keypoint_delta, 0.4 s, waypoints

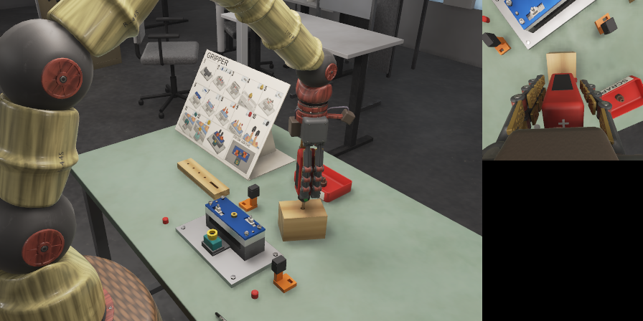R 150 589 897, -1 100 -1, -11 1 99, 66. Camera 735, 0 51 86, 100 0 0

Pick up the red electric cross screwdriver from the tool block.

R499500499498501536506500466
